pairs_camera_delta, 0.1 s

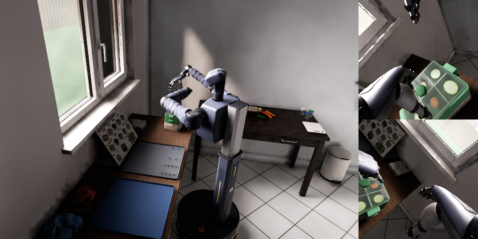R -28 -288 2391, -5 89 45, -99 2 -16, 96, tips 15 -12 123, 21 105 124, 4 106 125, -13 107 121, -28 103 103. L -31 -102 2266, -8 89 45, 83 31 -46, 72, tips 15 12 123, 15 -105 124, 6 -44 74, -10 -40 66, -22 -40 59. Base. Camera 1119, 5 -89 -45

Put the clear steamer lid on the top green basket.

R: position x=+0 y=+0 z=+0 thumb thumb_x=+0 thumb_y=+0 thumb_z=+0 index index_x=+0 index_y=+0 index_z=+1 middle middle_x=+0 middle_y=+0 middle_z=+1 ring ring_x=+0 ring_y=+0 ring_z=+0 little little_x=+0 little_y=+1 little_z=+0 | L: position x=-5 y=-14 z=-9 rotation rx=+0.1 ry=+1.6 rz=+0.3 grip=+1 thumb thumb_x=+0 thumb_y=+0 thumb_z=+0 index index_x=+0 index_y=+0 index_z=+0 middle middle_x=+0 middle_y=+0 middle_z=+0 ring ring_x=+0 ring_y=+0 ring_z=+0 little little_x=+1 little_y=+1 little_z=+1 | base forward=+0 left=+0 turn_left=+0.0
